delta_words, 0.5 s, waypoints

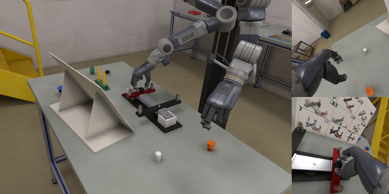R 1 554 1050, 0 100 -1, -98 0 -21, 20, tips 15 28 124, 24 64 125, 6 62 125, -10 43 56, -22 42 51. L 234 440 626, 0 100 0, 68 0 74, 44, tips 15 -17 124, 23 -76 126, 6 -76 125, -10 -40 66, -21 -39 59. Base. Camera 635, 2 50 87, 100 -5 0

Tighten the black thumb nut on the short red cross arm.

R right 1 near 3 cw 25 close 15t501520494i499489497m500492497r500500500l501499500 L right 0 open 1t500499500i500500500m500499500r500500500l500500499 B500500500
